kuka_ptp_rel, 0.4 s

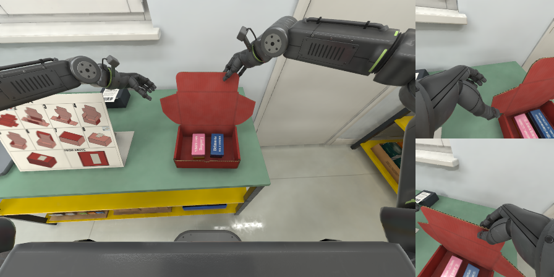R joints 107 37 -107 89 98 -42 66, 611 -61 1051, -14 57 -81, 99 0 -17, 0, tips 13 33 104, 19 43 105, 3 44 104, -10 43 102, -23 43 92. L joints 104 59 -114 93 116 -31 41, 594 208 1000, -8 -70 -71, -99 -5 16, 64, tips 13 -1 104, 18 -77 105, 4 -78 105, -11 -78 102, -23 -78 90. Torso joints 703. Base. Head 0 54. Camera 127 0 1363, 58 0 -81, 0 -100 0

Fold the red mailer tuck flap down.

R: PTP_REL {A1 2.22, A2 4.04, A3 -3.65, A4 10.77, A5 -20.15, A6 7.50, A7 15.63}
L: PTP_REL {A1 0.03, A2 0.01, A3 -0.02, A4 0.04, A5 -0.04, A6 0.01, A7 0.05}
L: GRIP(63.3)
